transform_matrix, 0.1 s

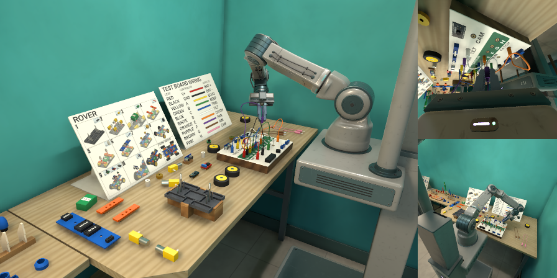R 452 -184 132, -35 57 -74, -86 -51 1, 11. Base. Camera -73 1168 609, 47 -80 -38, -85 -52 2
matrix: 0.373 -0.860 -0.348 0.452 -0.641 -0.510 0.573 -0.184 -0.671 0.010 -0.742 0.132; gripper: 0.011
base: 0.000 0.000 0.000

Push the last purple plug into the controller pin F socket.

matrix: 0.356 -0.867 -0.347 0.435 -0.636 -0.497 0.590 -0.165 -0.684 0.011 -0.729 0.100; gripper: 0.000
